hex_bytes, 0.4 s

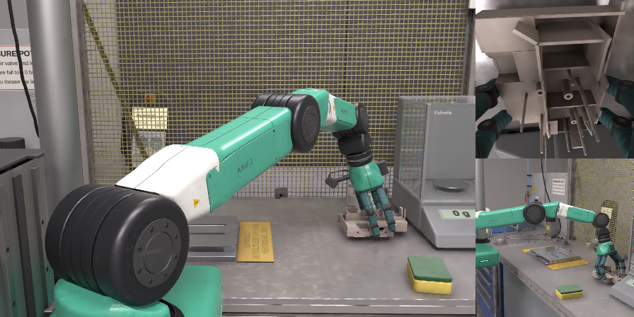R 330 377 1076, 33 94 6, 3 -8 100, 91, tips 18 -56 147, 18 51 147, -18 52 147, -18 -54 147. Camera 415, 0 21 98, 100 1 0

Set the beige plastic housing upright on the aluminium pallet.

8478165728008008006558007A280C80087582780087582780078A827
